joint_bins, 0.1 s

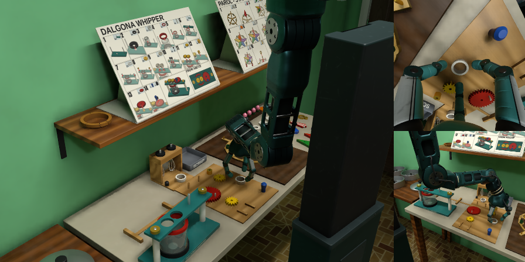R joints 23 0 87 -31 -59 -128, 382 -178 846, 0 0 -100, -42 91 0, 57, tips 0 -37 152, 32 18 152, -32 18 153. Torso joints 832. Base. Camera -525 797 1698, 68 -57 -45, -64 -77 0

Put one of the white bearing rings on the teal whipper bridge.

128 128 125 127 130 129 99 128 128 128 128 128 128 128 128 128 128 128 128 128
